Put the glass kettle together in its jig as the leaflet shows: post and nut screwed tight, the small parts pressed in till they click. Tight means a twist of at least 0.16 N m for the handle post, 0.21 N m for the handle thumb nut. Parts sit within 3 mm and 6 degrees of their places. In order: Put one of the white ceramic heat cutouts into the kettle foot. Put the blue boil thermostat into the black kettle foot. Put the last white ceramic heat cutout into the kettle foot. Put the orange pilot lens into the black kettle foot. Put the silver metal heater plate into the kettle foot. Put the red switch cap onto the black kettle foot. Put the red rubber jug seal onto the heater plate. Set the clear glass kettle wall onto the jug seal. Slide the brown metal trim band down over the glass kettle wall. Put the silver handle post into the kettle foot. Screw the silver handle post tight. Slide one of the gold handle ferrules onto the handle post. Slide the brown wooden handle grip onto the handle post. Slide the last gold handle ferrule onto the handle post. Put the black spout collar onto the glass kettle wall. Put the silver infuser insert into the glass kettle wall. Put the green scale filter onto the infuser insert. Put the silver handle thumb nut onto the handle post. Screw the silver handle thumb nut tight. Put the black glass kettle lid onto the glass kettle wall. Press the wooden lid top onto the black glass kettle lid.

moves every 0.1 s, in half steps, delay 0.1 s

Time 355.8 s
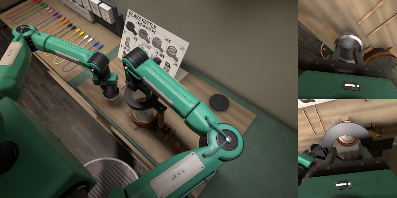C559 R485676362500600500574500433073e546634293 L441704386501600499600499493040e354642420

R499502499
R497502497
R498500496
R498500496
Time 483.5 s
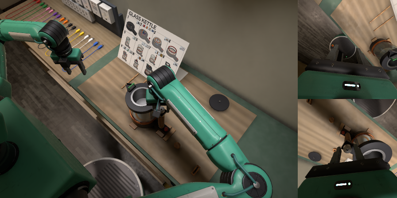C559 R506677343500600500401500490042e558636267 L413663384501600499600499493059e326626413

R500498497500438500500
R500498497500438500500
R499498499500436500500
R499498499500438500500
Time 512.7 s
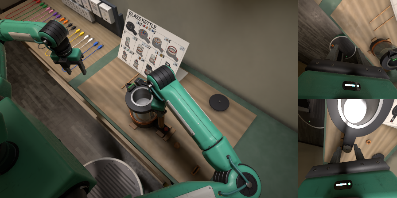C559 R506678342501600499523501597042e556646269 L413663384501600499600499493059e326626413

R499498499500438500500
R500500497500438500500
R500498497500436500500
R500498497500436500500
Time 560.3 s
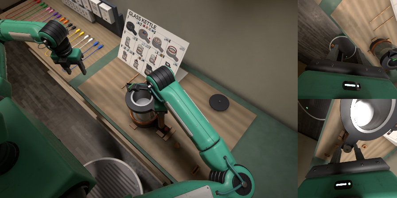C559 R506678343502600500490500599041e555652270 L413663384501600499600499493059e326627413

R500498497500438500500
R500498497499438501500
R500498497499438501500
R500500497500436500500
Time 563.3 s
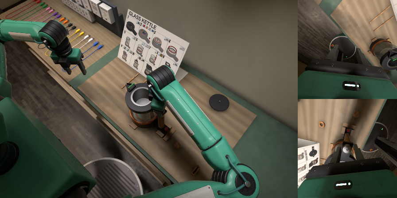C559 R506678343501600499470499405041e556648269 L413663384501600499600499493059e326627413

hold
R500498497500500500496
hold
R500498497503500500496
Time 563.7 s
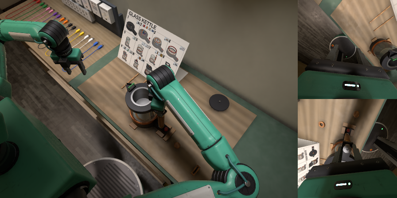C559 R506678343501600498470499405033e556648269 L413663384501600499600499493059e326627413

hold
R500500497500500500496
hold
R500500497500500500496
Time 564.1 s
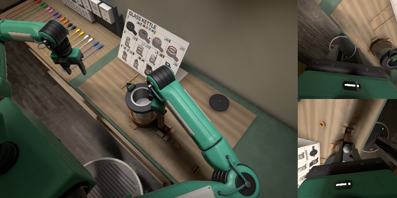C559 R506678343501600499470500405027e556648269 L413663384501600499600499493059e326626413

hold
hold
hold
R500498497
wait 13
R500498497500516500500
R500498497500548500500
R500498497500572500500
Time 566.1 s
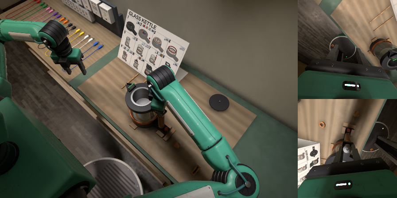C559 R506678343500600499462499408028e556648269 L413663384501600499600499493059e326627413

R499500499501578499500
R499500499501580499500
R499500499500582500500
R500498497500572500500
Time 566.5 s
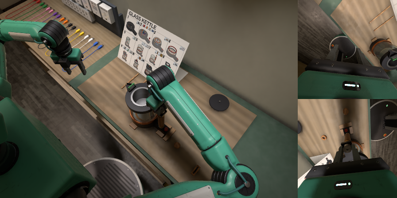C559 R506678343501600499418500443028e555649269 L413663384501600499600499493059e326627413

R500498497501550499500
R498498496501534499500
R500498497500528500500
R500500497501528501500
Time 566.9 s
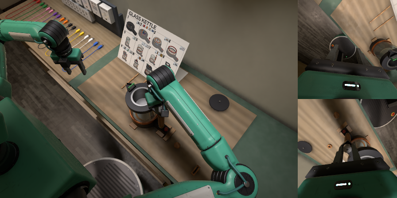C559 R506678343501600499403501476028e555649270 L413663384501600499600499493059e326627413

R500500497501528501500
R500500497500528500500
R500498497500528500500
R499498499501526499500
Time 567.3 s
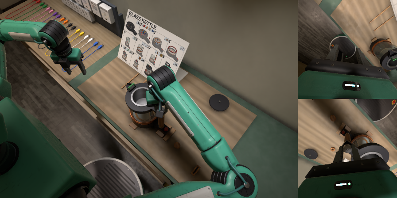C559 R506678343500600500400500496028e555650269 L413663384501600499600499493059e326627413

R499498499501536499500
R500498497500558500500
R500498497500574500500
R500498497501580499500
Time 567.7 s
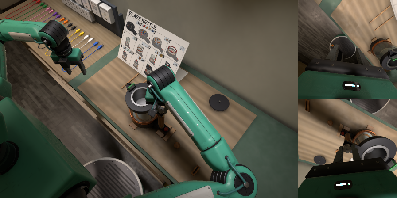C559 R506678343500600500404500530028e555651269 L413663384501600499600499493059e326627413

R500498497501582499500
R500498497501582499500
R500500497500580497500
R500500497500582500500
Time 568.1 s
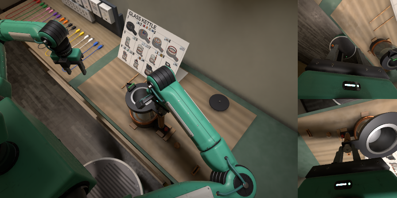C559 R506678343501600500438500578028e555652270 L413663384501600499600499493059e326627413

R500500497500582500500
R500498497501580499500
R500498497500580497500
R500498497500582500500
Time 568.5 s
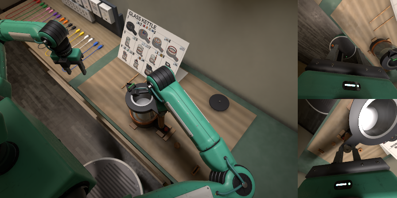C559 R506678342502600500492500600028e555653270 L413663384501600499600499493059e326627413

R500498497500566500500
R500498497500534500500
hold
hold
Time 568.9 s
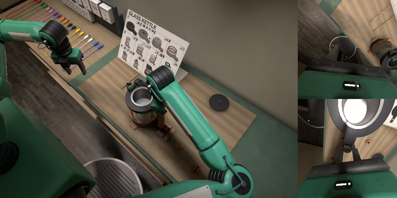C559 R506678342502600499530500596027e554653270 L413663384501600499600499493059e326627413

R500498497500500500515
R500498497500500500514
hold
hold
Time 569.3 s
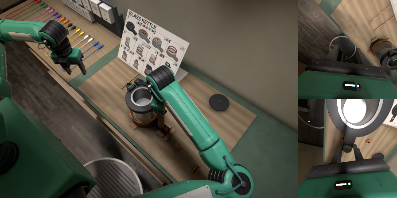C559 R506678342502600499530500596041e554653270 L413663384501600499600499493059e326627413

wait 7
R500498497500488500500
R500498497500464500500
R499500499500446500500
R499500499500438500500
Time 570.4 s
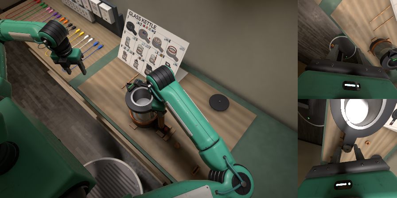C559 R506678342502600499513500599041e554653270 L413663384501600499600499493059e326627413

R500498497500436500500
R500498497500438500500
R500498497500450500500
R500498497500474500500
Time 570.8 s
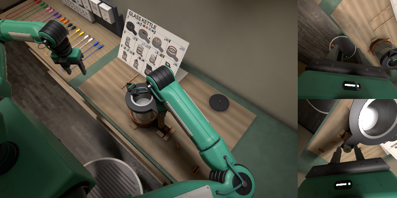C559 R506678343502600500468501595041e555652270 L413663384501600499600499493059e326627413

hold
hold
hold
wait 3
R500498497500500500492
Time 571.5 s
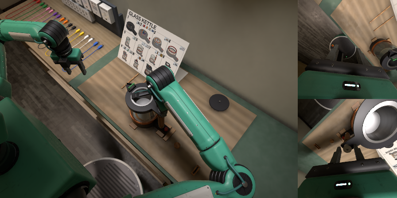C559 R506678343502600500461501592041e555652270 L413663384501600499600499493059e326627413

hold
hold
R500500497500500500492
hold
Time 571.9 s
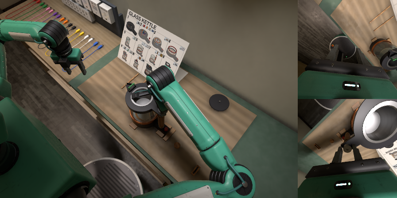C559 R506678343502600500461501592027e555652270 L413663384501600499600499493059e326627413

R500500497500500500492
hold
R500500497500500500492
hold
R500498497
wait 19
R500498497500504500500
R500498497500512500500
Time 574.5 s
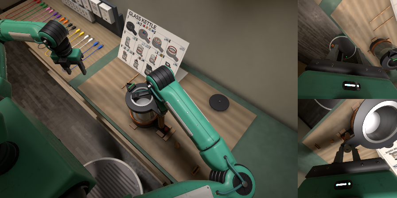C559 R506678343502600500462501592026e555652270 L413663384501600499600499493059e326627413

R500498497500520500500
R500498497500520500500
R500498497500514500500
R500498497500498500500
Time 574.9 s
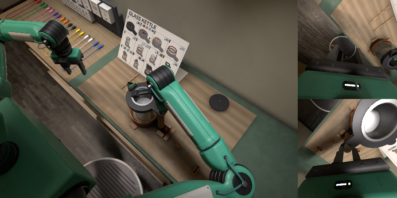C559 R506678343501600500472501596026e555652270 L413663384501600499600499493059e326627413

hold
hold
hold
hold
R500498497500498500515
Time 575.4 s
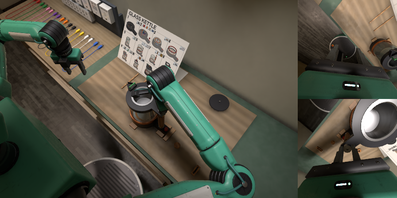C559 R506678343501600500470501596026e555652270 L413663384501600499600499493059e326627413

hold
hold
hold
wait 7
R500496497e501492499
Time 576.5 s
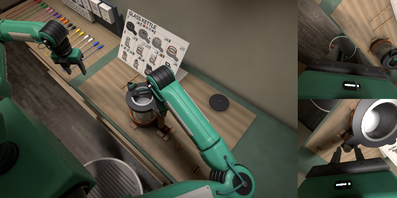C559 R506678343501600500470501595041e555652270 L413663384501600499600499493059e326627413

R500492497500500500504e504482498
R500484497e506474500
R500480497e506470500
R506474500500502500500e507460496
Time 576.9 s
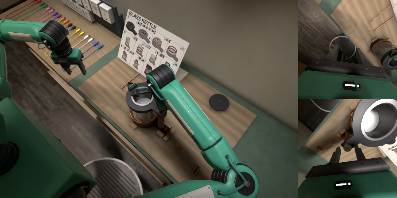C559 R506675342502600499470501595045e556647270 L413663384501600499600499493059e326627413

R513476501500504500509e507452493
R531482508501510501500e508446486
R551490516501516501513e509446479
R574496523501520501500e508466477
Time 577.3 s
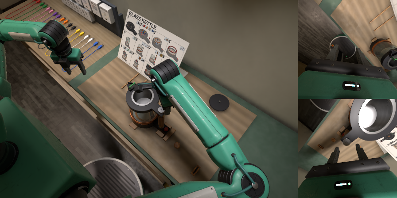C559 R513672345501600499476501597067e558636266 L413663384501600499600499493059e326626413

R590502527501524501513
R593508527500526500500
R591510529501526499510
R589516531501522499500
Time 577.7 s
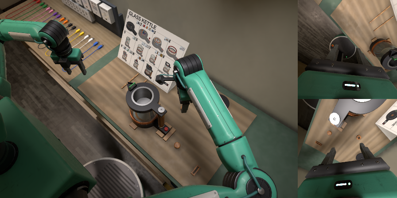C559 R532673351500600499495501600090e558635264 L413663384501600499600499493059e326626413

R586524532503518500504
R582536533501512499500
R575548535501506499504
R568556536
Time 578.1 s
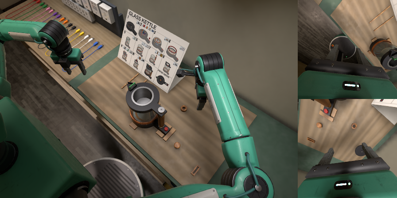C559 R550680359500600500504500600098e558637267 L413663384501600499600499493059e326626412

R565558536501500499504
R563556535
R563556535501500499503
R565554536
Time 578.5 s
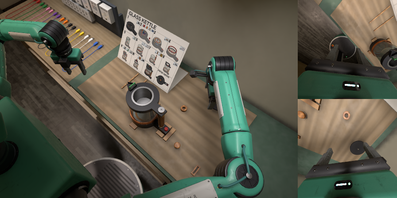C559 R564693366500600500504500600105e555642274 L413663384501600499600499493059e326626413

R565554536500500500503
R562554534
R553552528
R542550523
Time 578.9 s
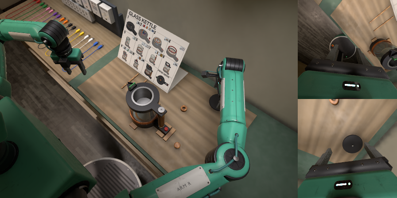C559 R577704374499600500505500600108e550645285 L413663384501600499600499493059e326626412

R530548515
R519544509
R510538504
R504532501
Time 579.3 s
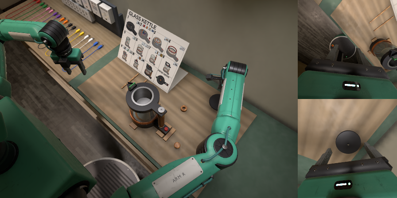C559 R583714376499600500505500600108e546649291 L413663384501600499600499493059e326626412

R501528499
R501522499
R500516497
R500510497
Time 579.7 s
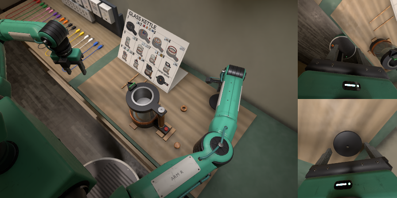C559 R583719377500600500504500600108e544651292 L413663384501600499600499493059e326626412

R498506496
hold
hold
R499498499
hold
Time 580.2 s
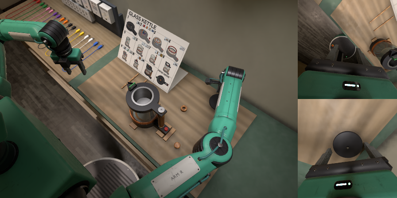C559 R583720376500600500504500600108e544652292 L413663384501600499600499493059e326626412

hold
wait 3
R498496496
hold
hold
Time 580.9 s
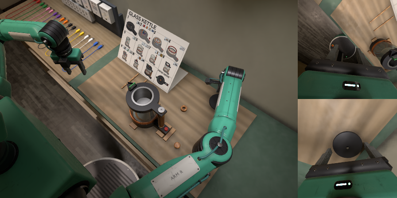C559 R583720377500600500504500600108e544652292 L413663384501600499600499493059e326626412

hold
R499500499
R497502497
R498504496
R501506496
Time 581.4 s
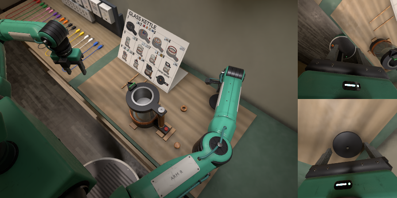C559 R583720377500600500504500600108e544652292 L413663384501600499600499493059e326626412

R500506497
R497506497
R497504497
R497504497
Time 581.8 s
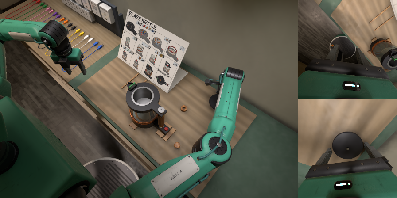C559 R583722376500600500504500600108e544653293 L413663384501600499600499493059e326626412

R500504497
R500504497
R500504497
R500504497
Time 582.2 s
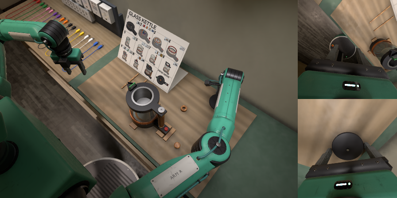C559 R583723377500600500504500600108e543653293 L413663384501600499600499493059e326626412

R500504497
hold
hold
hold
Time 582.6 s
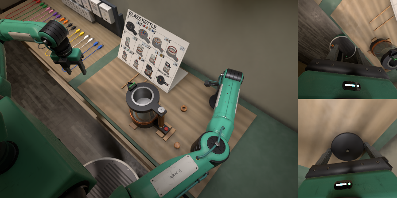C559 R583724377500600500504500600108e543654294 L413663384501600499600499493059e326626412

R498496496501500499494
hold
hold
R499498499500500500494
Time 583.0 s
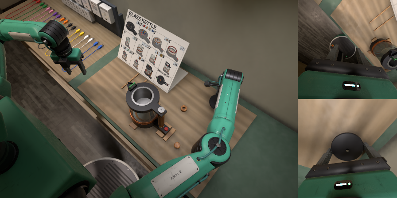C559 R583724376500600500505500600103e543654293 L413663384501600499600499493059e326626412

hold
R499498499500500500494
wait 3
R498494496
R498492496
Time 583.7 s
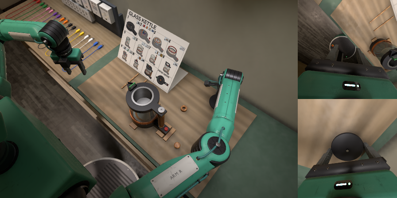C559 R583724377500600500505500600102e543654293 L413663384501600499600499493059e326626412

R500488497
R499486499
R499484499
R498482496
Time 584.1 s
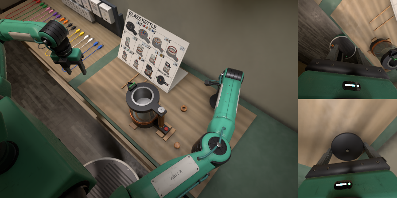C559 R583722377500600500505500600102e544653293 L413663384501600499600499493059e326626412

R498482496
R500486497
R500490497
R498492496
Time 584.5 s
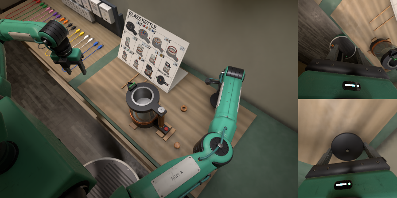C559 R583719377500600500505500600102e544651292 L413663384501600499600499493059e326626412

R498494496
R500494497
hold
hold
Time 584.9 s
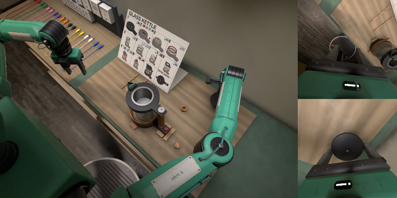C559 R583719376500600500505500600102e544651292 L413663384501600499600499493059e326626412

hold
R496494496
R491490495
R487480493
R481470491
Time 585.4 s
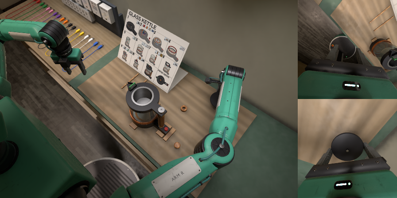C559 R582717376501600500505500600102e546651290 L413663384501600499600499493059e326626412

R474458489
R470450488
R467446488
R467446485
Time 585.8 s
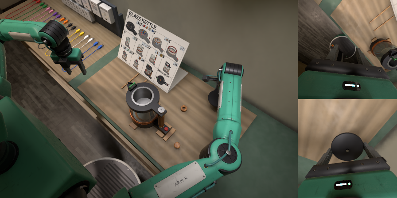C559 R577709375501600500505500600102e550647284 L413663384501600499600499493059e326626412

R467446485
R467446485
R464446485
R464446485
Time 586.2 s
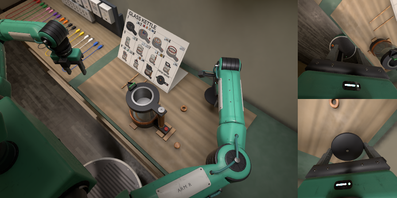C559 R570698372501600500505500600102e553643279 L413663384501600499600499493059e326626412

R461448488
R460452490
R454456490
R449462490
